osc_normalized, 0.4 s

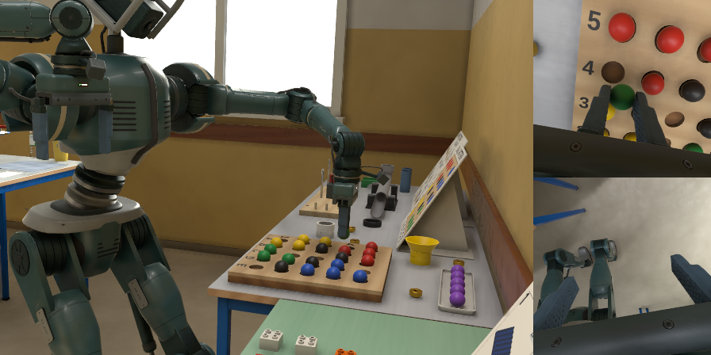R 289 -300 302, 0 0 -100, 0 -100 0, 110. L 467 329 74, 0 0 -100, 34 -94 0, 27. Base. Camera 1101 -888 431, -57 80 -17, 81 59 4

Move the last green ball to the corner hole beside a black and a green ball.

[0.000, 0.000, 0.000, 0.000, 0.000, 0.000, -1.00, -0.158, -0.549, 0.048, 0.000, 0.000, 0.000, 1.00, 0.000, 0.000, 0.000]
